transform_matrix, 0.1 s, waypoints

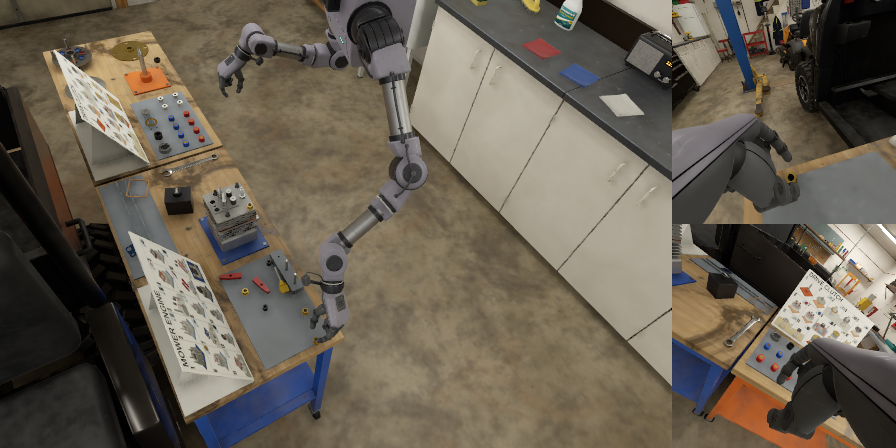R 380 -269 158, -1 0 -100, 98 17 -1, 19, tips 15 22 124, 23 71 125, 5 43 74, -11 40 66, -27 37 60. L 307 707 49, 42 4 -90, 32 -94 10, 15, tips 15 -25 125, 22 -68 126, 5 -43 74, -11 -40 66, -27 -38 59. Base. Camera 526 1228 1256, -25 -57 -78, -95 29 9
right matrix: -0.175 0.985 -0.006 0.380 0.985 0.175 0.000 -0.269 0.001 -0.006 -1.000 0.158; gripper: 0.019; thumb: 0.015 0.022 0.124; index: 0.023 0.071 0.125; middle: 0.005 0.043 0.074; ring: -0.011 0.040 0.066; little: -0.027 0.037 0.060
left matrix: 0.847 0.320 0.424 0.307 0.334 -0.942 0.044 0.707 0.414 0.104 -0.904 0.049; gripper: 0.015; thumb: 0.015 -0.025 0.125; index: 0.022 -0.068 0.126; middle: 0.005 -0.043 0.074; ring: -0.011 -0.040 0.066; little: -0.027 -0.038 0.059
base: 0.000 0.000 0.000

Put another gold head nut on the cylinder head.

right matrix: -0.167 0.986 -0.008 0.380 0.986 0.167 0.006 -0.269 0.008 -0.006 -1.000 0.159; gripper: 0.020; index: 0.022 0.071 0.125; middle: 0.005 0.043 0.073; ring: -0.011 0.040 0.064; little: -0.027 0.037 0.059
left matrix: 0.850 0.321 0.418 0.306 0.332 -0.942 0.048 0.712 0.410 0.098 -0.907 0.030; gripper: 0.016; index: 0.022 -0.069 0.126
base: 0.000 0.001 0.000
